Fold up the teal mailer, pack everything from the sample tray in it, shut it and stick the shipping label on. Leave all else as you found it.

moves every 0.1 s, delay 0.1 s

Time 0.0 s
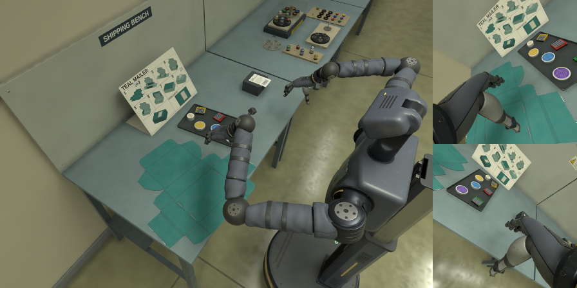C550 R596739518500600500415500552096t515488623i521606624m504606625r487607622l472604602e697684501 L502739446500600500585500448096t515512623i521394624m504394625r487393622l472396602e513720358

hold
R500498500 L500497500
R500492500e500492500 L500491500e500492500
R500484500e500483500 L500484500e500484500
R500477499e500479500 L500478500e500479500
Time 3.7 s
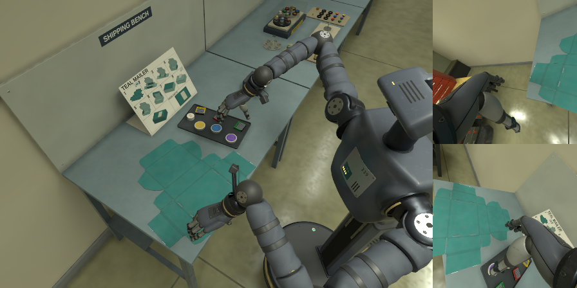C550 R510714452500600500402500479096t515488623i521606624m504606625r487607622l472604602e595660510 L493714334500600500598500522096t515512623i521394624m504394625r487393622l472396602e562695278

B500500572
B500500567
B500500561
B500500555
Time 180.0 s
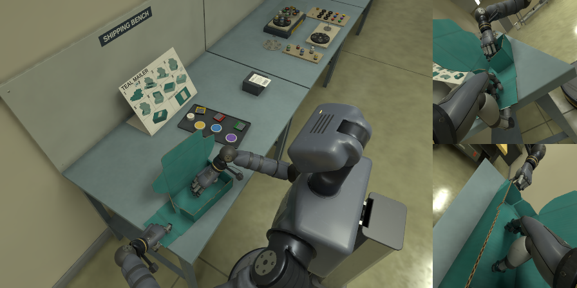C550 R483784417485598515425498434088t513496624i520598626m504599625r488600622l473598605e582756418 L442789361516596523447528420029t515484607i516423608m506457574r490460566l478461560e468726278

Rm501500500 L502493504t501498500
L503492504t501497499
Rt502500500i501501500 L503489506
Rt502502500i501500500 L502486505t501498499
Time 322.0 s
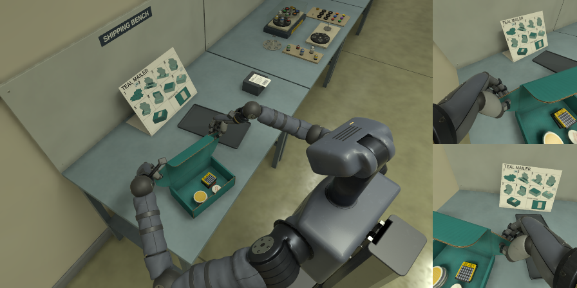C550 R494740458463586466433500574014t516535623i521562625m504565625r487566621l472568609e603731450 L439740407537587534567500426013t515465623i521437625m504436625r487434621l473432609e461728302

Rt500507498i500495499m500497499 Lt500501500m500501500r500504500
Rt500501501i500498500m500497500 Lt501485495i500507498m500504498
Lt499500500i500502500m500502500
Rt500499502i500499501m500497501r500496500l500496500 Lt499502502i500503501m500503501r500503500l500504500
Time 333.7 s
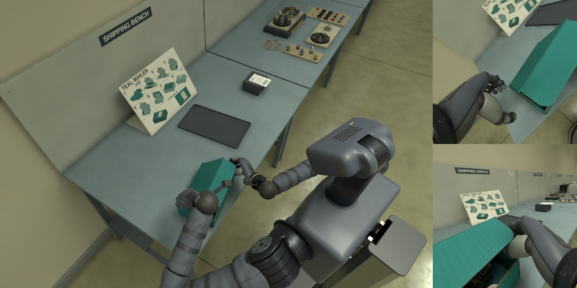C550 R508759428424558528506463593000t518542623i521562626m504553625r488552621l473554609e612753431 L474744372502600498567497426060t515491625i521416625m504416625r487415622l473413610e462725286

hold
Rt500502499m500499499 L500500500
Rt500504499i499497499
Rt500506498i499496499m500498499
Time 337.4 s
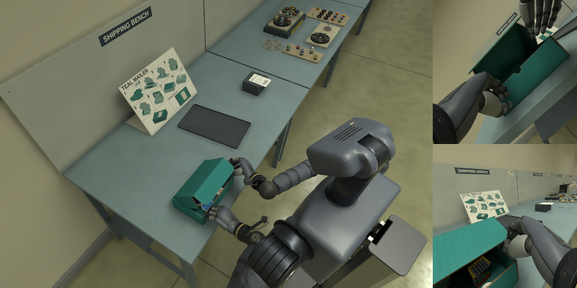C550 R508759428424558528506463593002t517540624i521562626m504553625r488552621l473554609e612753431 L492777382445574538548565442010t515466625i521441625m504441625r487440622l473438609e497754275

Rt498500499 L485500504500509500500m499499501
L485500504500509500500
Rt498501500 L485500504500509500500m499498501
Rt499503499 L485500505500509500500m500498501
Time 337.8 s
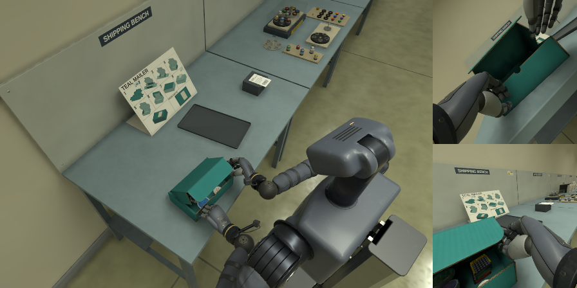C550 R508759428424558529506463593005t516538624i521562626m504553625r488552621l473554609e612753431 L486777384451574545540565436010t515466625i521441625m503441625r487440622l473438609e488747272

Rt499506498 L489499504500506500500
Rt499505499 L495499502500503500500
Rt499503499
hold
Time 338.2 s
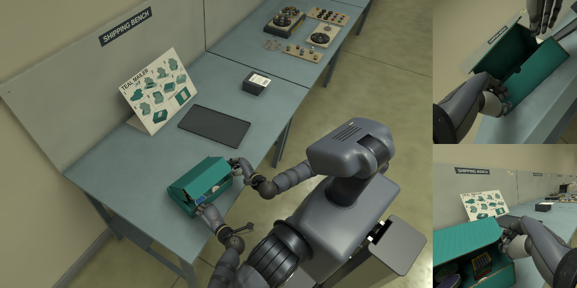C550 R508759428424558529506463593004t516538624i521562626m504553625r488552621l473554609e612753431 L483777385454574548536565433010t515466625i521441625m504440626r487440622l473438609e484744271

hold
Rt499502499
Lm501499500
Rt499503499 L501501501
Rt500505499 L501501502e497500503
Rt500506499 L500500501m500499500
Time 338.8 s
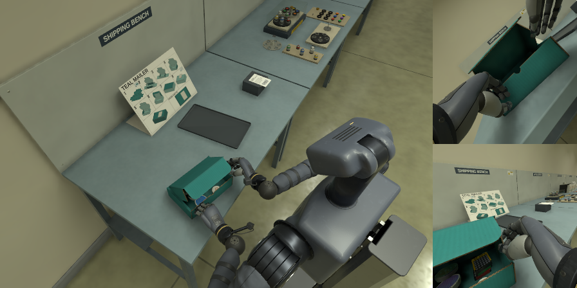C550 R508759428424558529506463593005t516538624i521562626m504553625r488552621l473554609e612753431 L484777385454574548536565433010t515466625i521441625m505440626r487440622l473438609e484744271

Ri500496499
Rt500504499 Lm499500500
Rt500503499i500497499 L500500498i500499500m499499500r500499500
Rt500502499 L499498488499500499500
Rt499502499 L495495477497501498500t500502500i500498500m500498500r500498500l500498500
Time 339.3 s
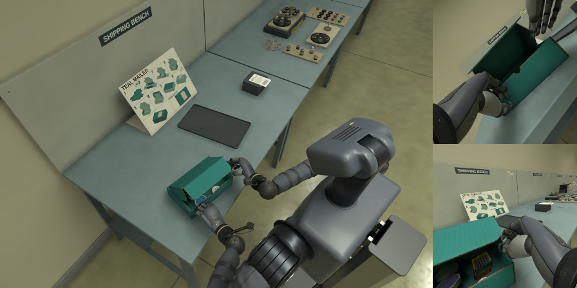C550 R508759428424558528506463593004t516538625i521562626m504553625r488552621l473554609e612753431 L483777384454575548536565433011t515466625i521441625m504440625r487439622l473438609e483742270

L483494472495501496500i500498500
Rt499502499 L470494472494501494500t500503500i500497500m500498500r500498500l500497500
L459494478492502493500
Rt500504499 L453493486491502493500t500503500i500497500m500497500r500497500l500497500
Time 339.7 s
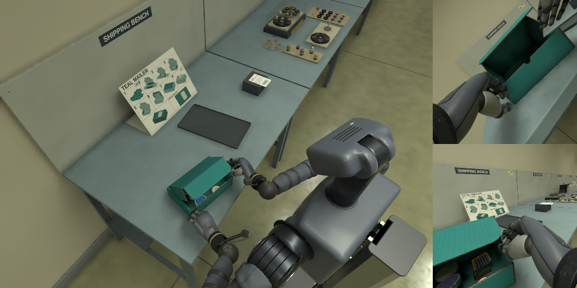C550 R508759428424558529506463593005t516538624i521562626m504553625r488552621l473554609e612753431 L474775372460581542539557427016t515469625i521438625m504438625r487437622l473435609e474724260

Rt500506499i500497499 L455487499491500493500
L458481512492499492500t500503500i500497500m500497500r500497500l500497500
Ri500496499 L462475523492499492500t500503500i500497500m500497500r500497500
Rt500504498 L464472529492499492500t500503500i500497500m500497500r500497500l500497500e480493525
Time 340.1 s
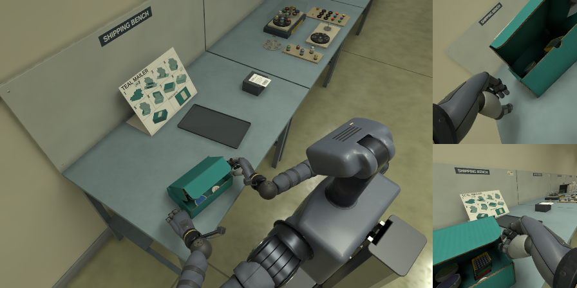C550 R508759428424558529506463593004t516539624i521562626m504553625r488552621l473554609e612753431 L454769374470590531544542421022t515472625i521435625m504434625r487434622l473432609e466713264

Rt500503499i500496499 L468469531493499492500t500503500i500497500m500497500r500497500l500497500
Rt499502499 L471466529494498492500t500503500i500497500m500497500r500497500l500497500
Ri500497499 L481460523496497494500t500504500i500496500m500497500r500496500l500496500
Rt499502499 L491455516499496497500m500497500
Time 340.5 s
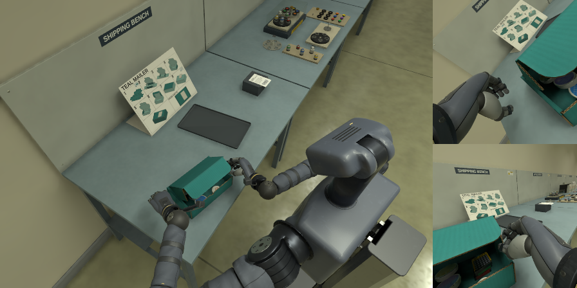C550 R508759428424558529506463593004t516539624i521562626m504553625r488552621l473554609e612753431 L441754386480596521550528418029t515475625i521431625m504431625r487430622l473428609e458711277

L499451511502495499500t500504500i500496500m500496500r500496500l500496500
Rt500505498 L504450508503494500500
Ri500497499 L512457508502494500500t500505500i500496500m500496500r500496500l500496500
Ri500496499 L522467509502494500500t500503500e493498522
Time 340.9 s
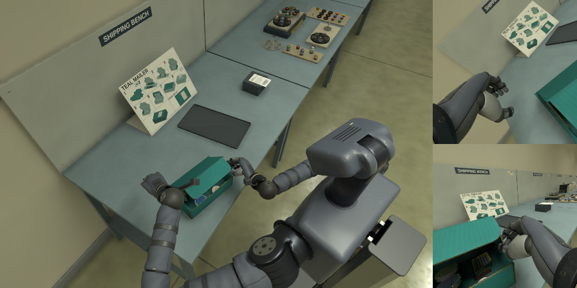C550 R508759428424558529506463593004t517539624i521562626m504553625r488552621l473554609e612753431 L441733391480596522557529423038t515480625i521426625m504426625r487426622l473424609e455709284

L535481512502495500500t500505500i500496500m500496500r500496500l500496500e494503527
Rt500505499m500499500 L545493514501496500500t501503500
Ri500495499 L550500515501496499500t501505500i500496500m500496500r500496500l500496500
L551504515501496499500t500503500
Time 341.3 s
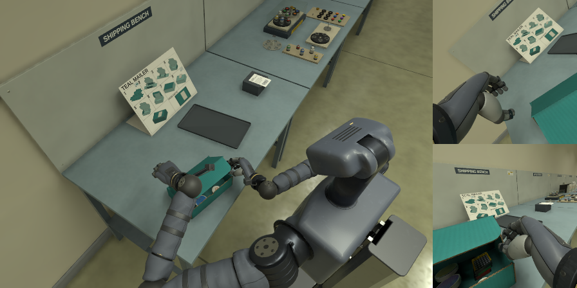C550 R508759428424558529506463593003t517539624i521562626m504553625r488552621l473554609e612753431 L458726396478595522563531429047t515484625i521422625m504422626r487421622l473419609e453713299

L549511515t500504500i500496500m500496500r500496500l500496500
Rt499504499i499496499 L545518514500498500500
L535521511t500504500i500496500m500496500r500496500l500497500
L525520507e508513518
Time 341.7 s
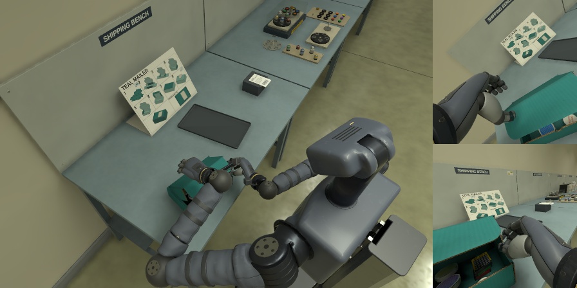C550 R508759428424558529506463593003t517539624i521562626m504552625r488552621l473554609e612753431 L479732402478595523566531432056t515489625i521418625m504418626r487417622l473415609e458723316

Rt499503499i500497499m500501500 L513513503
Rt499502499 L504504501
Ri500498499
Rt498501500i500498500 L500500500
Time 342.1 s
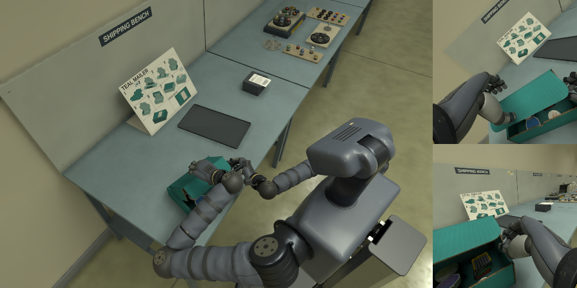C550 R508759428424558529506463593003t517539624i521562625m504553625r488552621l473554609e612753431 L483736404478595522566531432060t515491625i521416625m504415626r487415622l473413609e459724319

Rt499503499 L500501500
Rt500505498i500497499 L499505502
Rt500504499m500499500r499499500l500499500 L497509503
Rt500502499i500497499 L496511503
Ri500498500 L497510502
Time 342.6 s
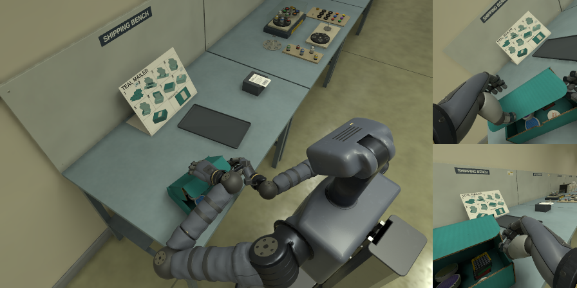C550 R508759428424558529506463593001t516541624i521561625m504553625r487552621l473554609e612753431 L483739405478595522566531432060t515491625i521416625m504415626r487415622l473413609e459725317

Ri500499500m500501500r501500500l500501500 L499506501
Rt500499500i500501500r501502500
Rt500498500i500502500m500503500r501503500l500503500
Rl500502500 Lt500499500
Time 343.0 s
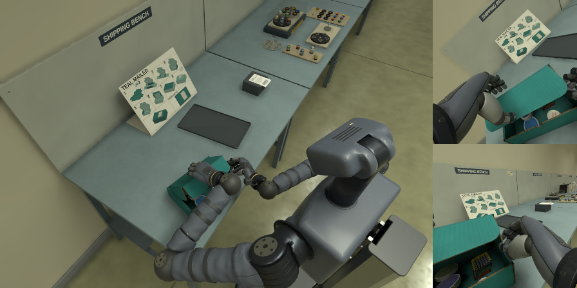C550 R508759428424558529506463593003t516540623i521562626m504554625r488553621l473555609e612753431 L482741405478595522566531432060t515491625i521416625m504415626r487415622l473413609e460726317

Rr500501500
Rt500497500i500503500m500503500r500503500l500503500
Ri500504500
Ri500502500
Rt500497501i500498500m500504501r500505500l500506500
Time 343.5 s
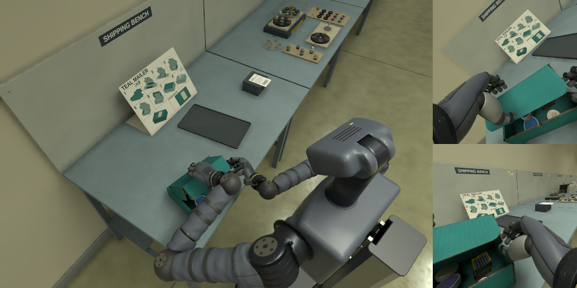C550 R508759428424558528506463593010t516537623i521566626m504558625r488557621l473558609e612753431 L482741405478595522566531432060t515491625i521416625m504415626r487415622l473413609e460726317

R501499500t500497501i500495500r499505500 Lt500500499
R506496497t500497501
R513493495m500501500l499501500
R517492497
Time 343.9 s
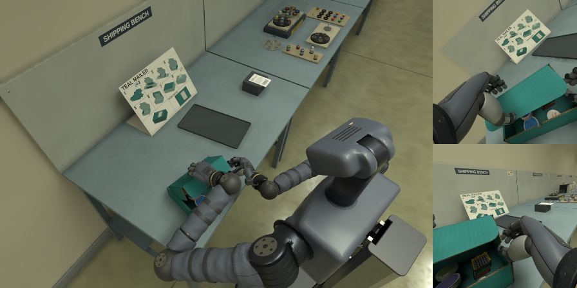C550 R510758427424558528506463593013t515534624i521562626m504561626r487562621l473564609e613753431 L482741405478595522566531432060t515491624i521416625m504415626r487415622l473413609e460726317

R519493501t500497500i500501500m500502500r500502501l500502500e515495507
R519495508e519491510 Lt500500501
R519497514t500497500i500503500m500503500r500503500l500503500e523489512
R520498517
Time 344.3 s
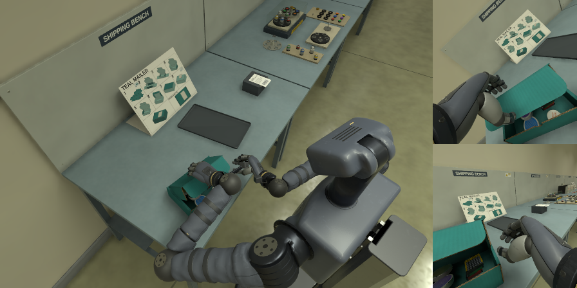C550 R519755430424558528506463593017t515531624i521563626m504563625r487564622l473566609e622749434 L482741405478595523566531432060t515491624i521416625m504415626r487415622l473413609e460726317

R518499518501499499500t500505500i500494500m500495500r500495500l500496500 L500500500
R507500517504493497500i500494500m500495500r500495500l500495500
R495502517507486495500t500505500i500493500m500494500r500495500l500495500
R488503520510480493500t500505500i500493500m500494500r500495500l500495500
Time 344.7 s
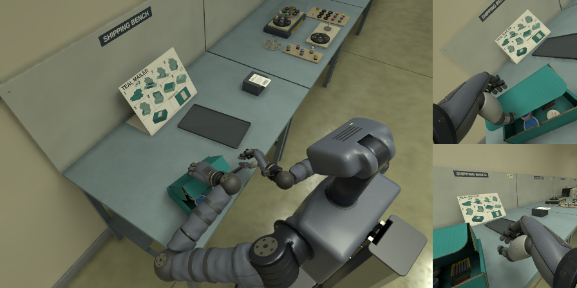C550 R522755437424560524494458590008t515535624i521558626m504559626r487560622l473562609e631741441 L482741405478595522566531432060t515491625i521416625m504415626r487415622l473413609e460726317

R484504523513476491500i500493500m500494500r500495500l500495500e515462527
R483504526515474490500t500505500i500494499m500494500r500495500l500495500e512460526
R483504526514473490500t500505500r500495500l500495500
R482504525514473490500t500501499i500498499m500499499l500496500
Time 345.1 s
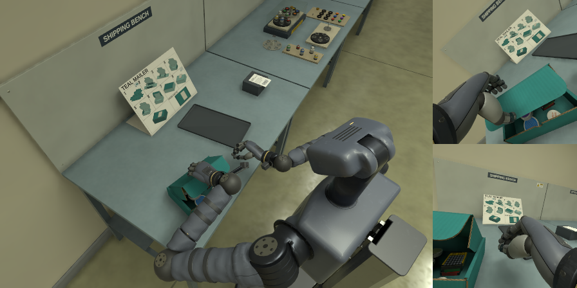C550 R515758447427568508456445571000t515540625i521551626m504552626r487553622l473556609e637726451 L482741405478595522566531432060t515491625i521416625m504415626r487415622l473413609e460726317

R481503524514473490500t501511496i500493498m500496498
R479503522514474490500t500505498i500496499m500498499
R477504520515474490500t500508498i499495498m500498500
R474504517515473490500t500503499i499497498m501500500
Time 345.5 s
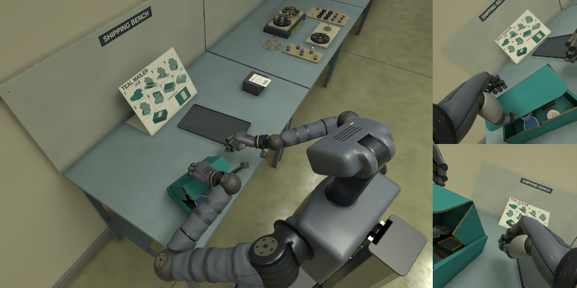C550 R507760457438578497426442534000t515541624i521550626m504550625r487551622l473553609e631714458 L482741405478595522566531432060t515491625i521416625m504415626r487415622l473413609e460726317

R473503515514473490500
R472503514514474489500
R472504512515474489500
R471505509515474490500i500500499m499500500e448483499
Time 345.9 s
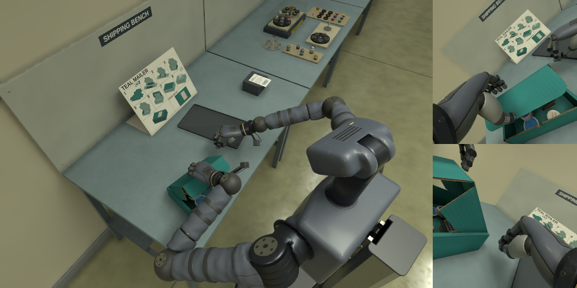C550 R495762463454588493412453488000t514540624i521549625m505550625r487551622l473553609e610700464 L482741405478595522566531432060t515491625i521416625m504415626r487415622l473413609e460726317

R471506505514474490500t501504499
R472508498514474489500i501500500
R472509493514475490500t501504498
R475510487512480492500
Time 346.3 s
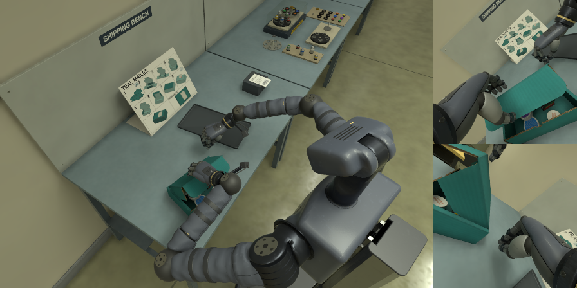C550 R483766463470595497420473446000t514540624i521549625m504550625r487551622l473553609e585698459 L482741405478595522566531432060t515491625i521416625m504415626r487415622l473413609e460726317

R478511483508486494500 Lt500500499
R481511481504493497500i500501500
R484511479
R487511477
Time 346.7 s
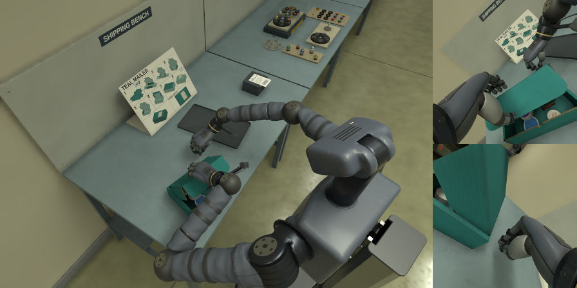C550 R475771455476597501427482434000t514539624i522549625m504550625r487551622l473553609e572700452 L482741405478595522566531432060t515491624i521416625m504415626r487415622l473413609e460726317

R491509476 Lt500500501
R497506479
R501503484
R502501492
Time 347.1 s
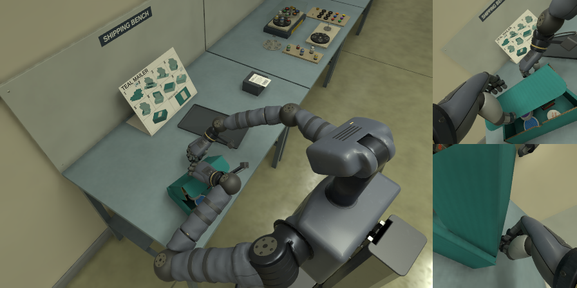C550 R472774446476597501426482435000t514539624i521549625m504550625r487551622l473553609e571700451 L482741405478595522566531432060t515491625i521416625m504415626r487415622l473413609e460726317

Rt500504499
R500500500
hold
L500502500
L499511500505500504500
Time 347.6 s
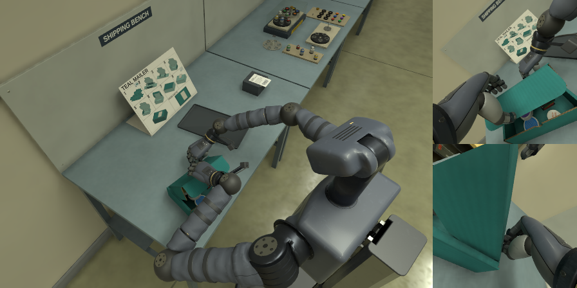C550 R472774446476597501426482435000t514539624i521549625m504550625r487551622l473553609e571700451 L482741405478595522566531432060t515491625i521416625m504415626r487415622l473413609e460726317

L498520501509501508500
L498518502507501507500
L497513503504500504500
L498518502503500503500t500500499
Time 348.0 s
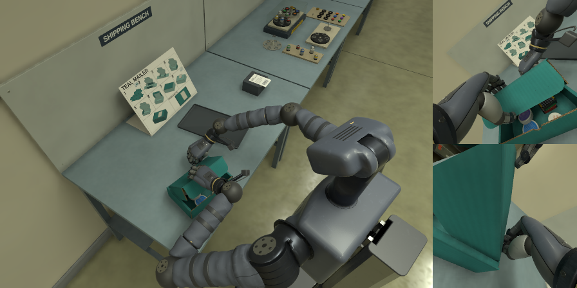C550 R472774445476597501426482435000t514539624i521548625m504550625r487551622l473553609e571700451 L481747406471590531562543434060t515491625i521415625m504415626r487415622l473413609e462730312

L501526499503500503500t500497500i500503500m500503500r500503500l500503500e504509490
L501523498501500501500t500493500i500504500r500506500l500506500
L500515499499500499500m501502500
L500508501t500491500i499504500m500502500r500501500
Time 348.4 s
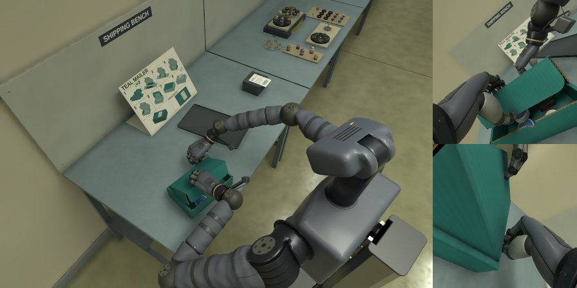C550 R472774445476597501426482435000t514539624i521548625m504550625r487551622l473553609e571700451 L481755406468589533561546436058t515490624i521417625m504417625r487419622l473418609e463733309

Rt501503499 L499505501499500499500m500503500r500501500l500502500
Li500504500
hold
hold
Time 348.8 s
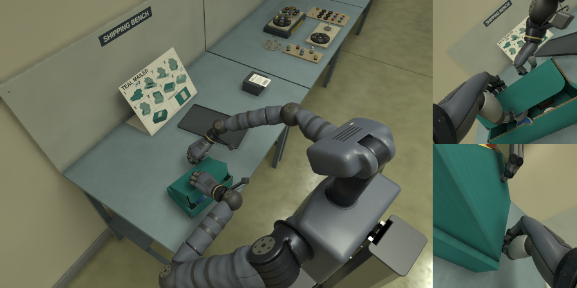C550 R472774445476597501426482435000t514539624i521548625m504550625r487551622l473553609e571700451 L481757406469589533561545435054t515488625i521418625m504418625r487419622l473421609e463733309

R501497513 L500502500r500501500
R504494527500502500500
R514491536500505501500
R524488538500507502500i500503500 L500500501t501497500i500502500m500501500
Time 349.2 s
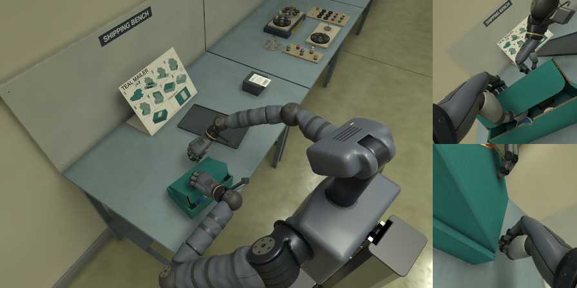C550 R474772453476597501425482436000t514539624i521548625m504550625r487551622l473553609e574700453 L481757406469589533561545435054t515487625i521418625m504418626r487420622l473421609e463733309

R532486535499510502500t500502499i501507502m500502500r500501500l500501500 L499494501t500499500i500501500
R537488526499513503500t500499500i501507501m500505501r500504500l500504500 L499486502500500500500t500501500i500499500m500499500r500499500l500499500
R539490511500517504500t500494501i501511501m500508501r500508500l500506500 L498479502499500499500t500502500i500497500m500497500r500497500l500497500
R539493496501521505500t500495501i500510501m500506501r500505500l500505500 L498477501497500498500t500502500
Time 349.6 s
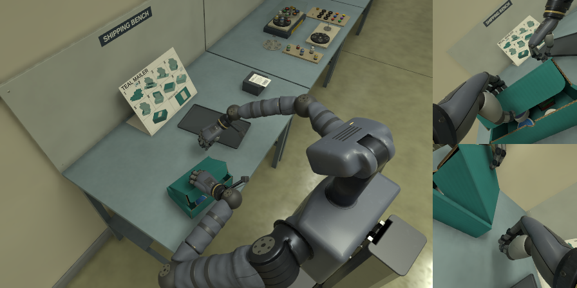C550 R489767466472596505416478451000t514539624i522552626m504553625r487554622l473556609e594692462 L481753407469589533562545435055t515489625i521418625m504418626r487419622l473420609e462731310

R539494486501524506500t500494500i500511500m500507500r500506500l500507500 L500482499496500496500r500498500
R539494480500525507500t501497500i499503499m500503500r500503500l500504500 L501488498495500495500r500499500e495491508
R537495478500525508500t501495500i499503499m500505500r500505500l500506500e517466499 L500489499494500494500e495490510
R535498476500525508500r500504500e522494502 L499489500493500493500l499497500e496490512
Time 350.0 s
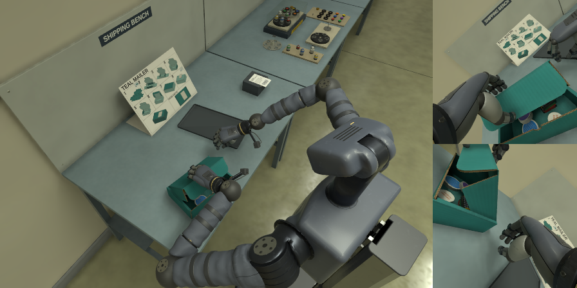C550 R506763460466592518406469483014t514533624i521562626m504560625r487561622l473563609e606675464 L481746406475593526564536432060t515491625i521416625m504415626r487417622l473418609e460727314

R533502468500523509500t500495500i500504500m500505500r500505500l500505500e522522503 L499491502491500492500t500493500i500504500m500502500
R528504458500522510500t500497500e519545503 L498492504490500491500t501484498i500508499m500505499r500502500l499500500e497496508
R524505452501521511500t500496500i500504500m500505500r500505500l500504500e511563500 L497494504490500490500t502472495i499515498m500508498l500501500e498491512
R521506449501521512500e498572493 L497495502491500491500t500503500i500499500m500502500
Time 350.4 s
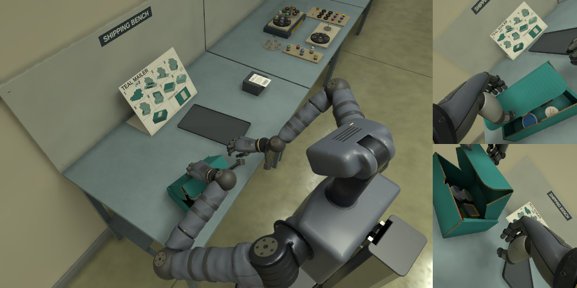C550 R519764445461587530412455517023t515528624i521566626m504566625r487566622l473568609e615692465 L481742406488598513568518428044t515480624i521422625m504419625r487418622l472416609e459723320

R518506448501520512500t500495500i500504500m500505500r500505500l500505500e482572486 L498497500494500495500t499514502
R512505449500519512500t500497500m500503500r500503500e466567479 Lt499519502i500493501
R498506451499516511500t500495500i500505500m500504500r500504500l500505500 L500499500t500506500i500498500
R482506453499513509500e459563462
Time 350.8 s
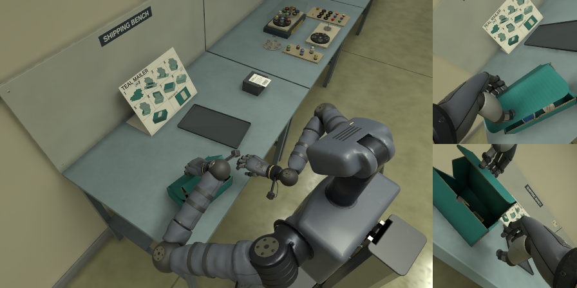C550 R526766424457580542430441540032t515523624i521570626m504571626r487571622l473574609e602720457 L481741406494600505569508428054t515488625i521418625m504420625r487419622l472416609e458722322

R470506455499511508500t500495500i500505500m500505500r500505500l499504500e469564452 Lt500498500i500501500
R466506458498509508500i500503500m500503500r500503500e477558447 Lt500499500
R471505465498507507500t500496500i500503500m500504500r500504500l500503500e485546451
R478504474499505505500e491534460 Lt500499500
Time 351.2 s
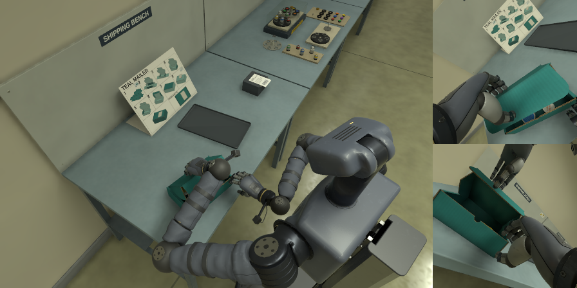C550 R513768405455576547445435552042t515518624i521576626m504576626r487576622l472578609e591745435 L480741406494600506569508428053t515488624i521419625m504420625r487419622l472416609e458722322

R487502486e496518477 Lt500499500
hold
Lt500499500
hold
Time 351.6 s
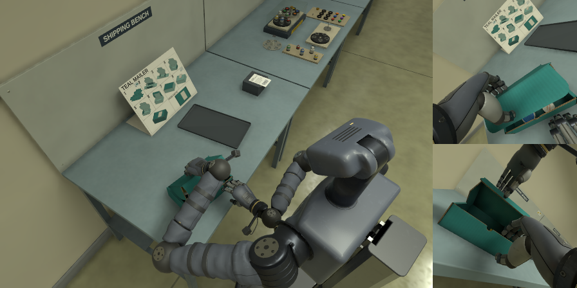C550 R508769400454574549449433554046t514516624i521577626m504578626r487578622l473579609e590749429 L480741406494600506569508428053t515488624i521419625m504420625r487419622l472416609e458722322

R499501501
R491502509499500500500e507504498
R483504519498500499500e508503500
R482507521497500497500
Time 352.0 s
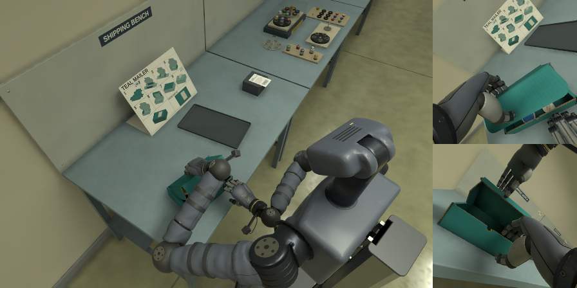C550 R506769403454575548448434554046t514516624i521577626m504578626r487578622l473579609e592750429 L481741406494600506569508428052t515487624i521419625m504420625r487419622l472416609e458722322

R483511517495500495500
R488515511490500491500
R494518506486500487500
R498516503485500485500e497496503
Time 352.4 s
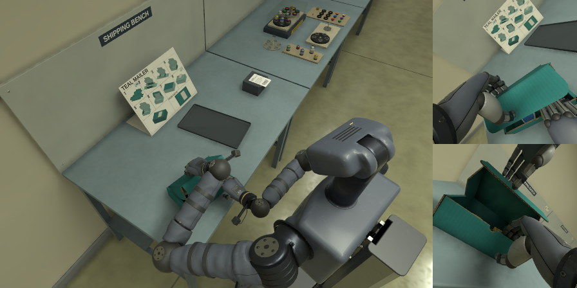C550 R500775409463585539442447562046t514516624i521577626m504578626r487578622l473579609e592749430 L480741406494600506569508428052t515487624i521419625m504420625r487419622l472416609e458722322

R499512501486500486500
R499509501489500490500
R500507500493500494500
R500503500497500497500
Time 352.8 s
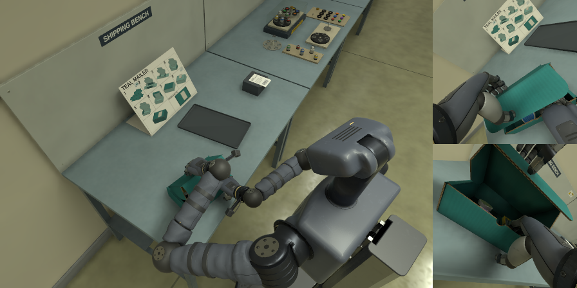C550 R500781409479595521435470570046t514516624i521577626m504578625r487578622l473579609e591748431 L480741407494600506569508428052t515487624i521419625m504420625r487419622l472416609e458722322

R500503500
R498503502m501499500
R496503505m501498500
R494503506i500500499
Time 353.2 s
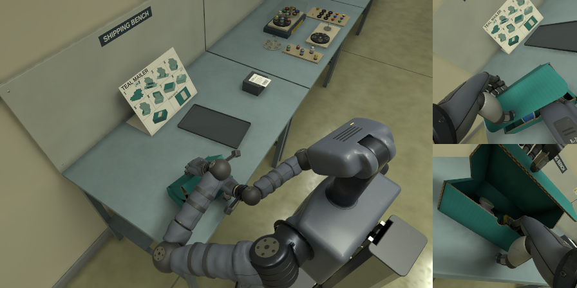C550 R499781410481596520434472570046t514516624i521577626m504577625r487578622l473579609e590748431 L481741406494600506569508428052t515487624i521419625m504420625r487419622l472416609e458722322

R494503506
R497503505
R499502502501500500500m500503502
R501499500504500504500m500504502
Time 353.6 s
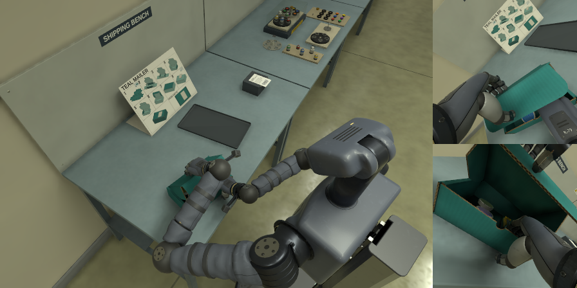C550 R497781412481596520434472570045t514516624i521577625m505575624r487578622l473579609e589748431 L481741406494600506569508428052t515487624i521419625m504420625r487419622l472416609e458722322

R501496497507500507500m499504502
R498495489m499501500e494501496
R492495480500500500500
R482497473498500498500m500499499
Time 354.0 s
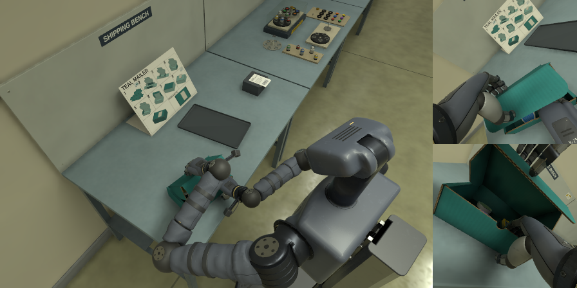C550 R497780409475593526436464568047t514516624i521577625m504578626r487578622l473579609e587748429 L481741407494600506569508428052t515487624i521419625m504420625r487419622l472416609e458722322

R474500469497500497500
R475502473496500495500i500500501
R480503480495500495500e477496483
R489502490496499497500
